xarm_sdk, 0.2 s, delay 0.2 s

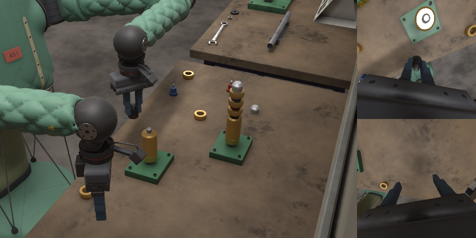R 891 -502 172, 0 0 -100, 56 -83 0, 82. L 728 -145 146, 0 0 -100, -53 -85 0, 21. Camera 1404 -1092 914, -40 72 -57, 87 50 2
right.set_servo_cartesian([890.9, -501.6, 171.8, 179.9, 0.0, 33.7])
right.set_gripper_position(634)
left.set_servo_cartesian([727.6, -145.1, 145.9, 179.9, 0.2, -31.7])
left.set_gripper_position(163)

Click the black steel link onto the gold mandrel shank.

right.set_servo_cartesian([890.6, -501.6, 172.0, 179.9, 0.0, 33.8])
left.set_servo_cartesian([792.9, -183.1, 186.0, 180.4, -0.3, -27.2])
left.set_gripper_position(1)
